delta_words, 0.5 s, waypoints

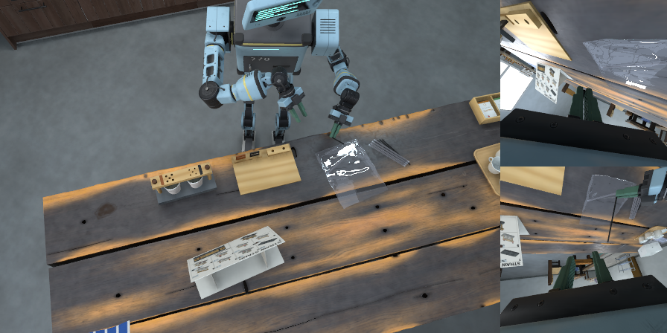R 225 1580 930, 49 71 -50, 71 0 70, 32. L 417 1843 975, -37 53 -77, 93 28 -25, 5. Base. Camera 2741, 0 92 40, 100 0 0

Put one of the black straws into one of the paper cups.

R right 0 L left 109 up 40 near 42 tipnear 25 cw 17 tipleft 2 close 5
